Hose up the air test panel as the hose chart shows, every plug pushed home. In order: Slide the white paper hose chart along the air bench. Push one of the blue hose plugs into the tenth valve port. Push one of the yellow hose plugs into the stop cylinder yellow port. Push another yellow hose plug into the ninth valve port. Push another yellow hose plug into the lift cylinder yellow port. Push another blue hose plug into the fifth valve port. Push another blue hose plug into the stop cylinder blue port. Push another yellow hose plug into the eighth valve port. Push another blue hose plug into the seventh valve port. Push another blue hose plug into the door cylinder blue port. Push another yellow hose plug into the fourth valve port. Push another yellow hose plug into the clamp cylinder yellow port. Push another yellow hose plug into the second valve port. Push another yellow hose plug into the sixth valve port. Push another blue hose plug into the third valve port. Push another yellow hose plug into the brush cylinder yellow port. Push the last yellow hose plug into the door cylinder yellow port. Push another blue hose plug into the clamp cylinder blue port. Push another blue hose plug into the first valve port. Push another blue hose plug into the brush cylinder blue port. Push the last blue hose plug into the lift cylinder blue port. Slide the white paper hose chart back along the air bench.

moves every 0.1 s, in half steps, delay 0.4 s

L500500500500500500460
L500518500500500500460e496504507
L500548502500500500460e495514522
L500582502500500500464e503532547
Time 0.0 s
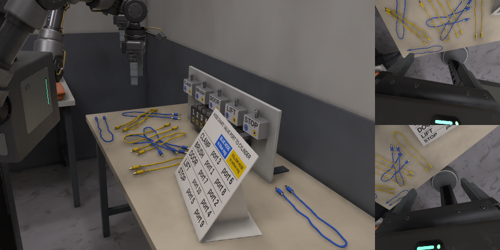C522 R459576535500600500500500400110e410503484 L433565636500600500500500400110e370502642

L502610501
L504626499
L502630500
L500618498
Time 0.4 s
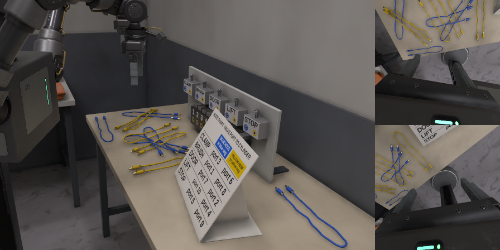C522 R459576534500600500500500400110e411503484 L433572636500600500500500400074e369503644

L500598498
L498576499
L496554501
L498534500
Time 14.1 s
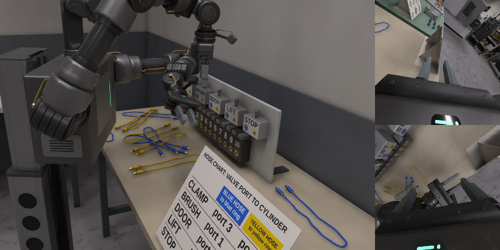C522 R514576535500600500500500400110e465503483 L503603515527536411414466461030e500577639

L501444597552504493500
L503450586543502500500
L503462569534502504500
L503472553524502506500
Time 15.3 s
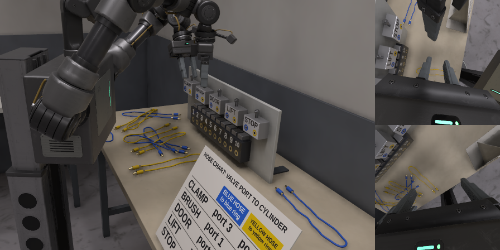C522 R513576535500600500500500400110e465504484 L503578559521586454409500458030e471531651

B520501544
R504502507 B526501555
L504502507 B528501559
B526501556
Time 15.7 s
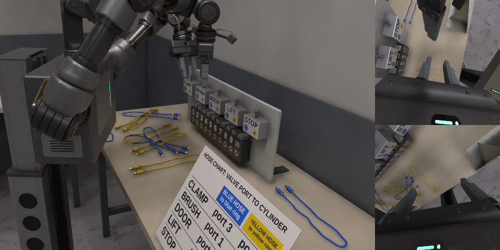C522 R514575536500600500501500400110e466504484 L503578560522586455410500457030e471531651

B521501547
B514501531
R497498495
L499498494
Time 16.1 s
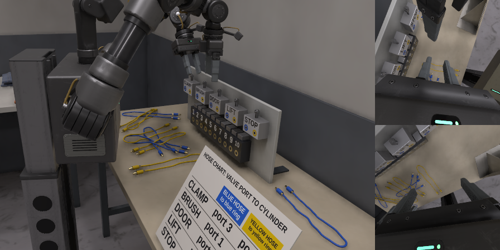C522 R522576555500600500516500401110e482504496 L508579577528586458417500444030e461531662

hold
hold
hold
L500502502
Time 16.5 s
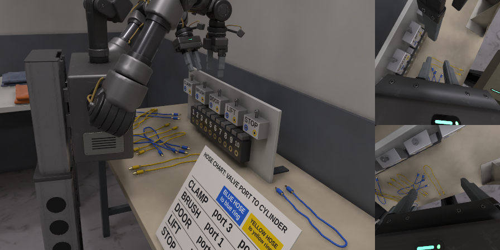C522 R525576567500600500526500404110e492504505 L508579588532586461423500436030e454531667

R500500500
hold
hold
hold
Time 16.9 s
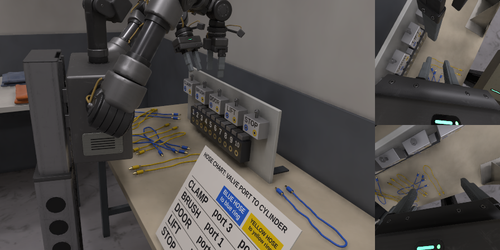C522 R525576566500600500526500403110e491504504 L509578587532586461423500436030e454531667

hold
R500500500500502500500
R502498500500506502500
R506498499502512501500
